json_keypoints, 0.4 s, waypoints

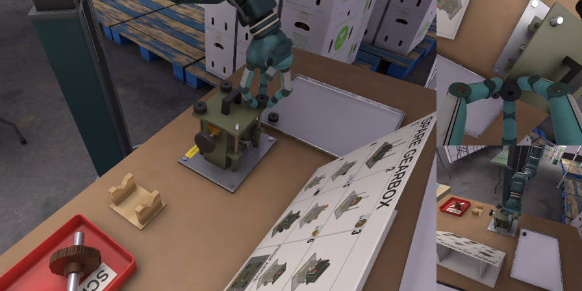R 334 -360 162, 0 -1 -100, -69 72 -1, 24, tips 0 -20 152, 19 11 152, -17 10 151. Base. Camera 120 -893 571, 14 69 -70, 98 -19 1
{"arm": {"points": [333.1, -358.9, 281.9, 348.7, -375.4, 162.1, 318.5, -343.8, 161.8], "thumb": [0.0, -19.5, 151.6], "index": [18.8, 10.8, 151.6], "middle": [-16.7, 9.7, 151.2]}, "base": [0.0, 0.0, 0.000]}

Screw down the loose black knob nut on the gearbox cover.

{"arm": {"points": [331.9, -357.6, 282.4, 353.0, -379.9, 162.5, 311.4, -336.5, 162.2], "thumb": [0.0, -29.8, 151.9], "index": [26.9, 15.6, 152.1], "middle": [-24.8, 14.4, 151.7]}, "base": [0.2, 0.0, 0.001]}
